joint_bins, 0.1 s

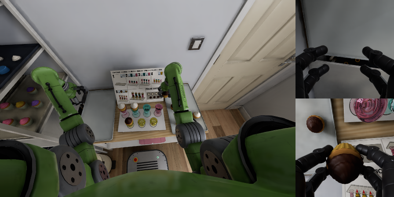R joints -4 -23 91 45 48 -134 -34, 516 -176 189, 14 -1 -99, 7 100 -1, 36, tips 18 -26 146, 18 26 147, -18 23 146, -18 -24 146. L joints 29 -7 79 50 63 -144 30, 510 407 229, 21 0 -98, -98 0 -21, 57, tips 18 36 147, 18 -36 147, -18 -36 147, -18 36 147. Torso joints 727. Base. Camera 103 -6 781, 54 -5 -84, -9 -100 0

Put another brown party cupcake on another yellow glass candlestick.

120 119 133 131 128 128 135 43 128 128 128 128 128 128 128 128 128 128 128 128 128 128 128 128 128 128 128 114 128 128 128 128 128 128 128 128 128 128 128 128 128 128 128 128
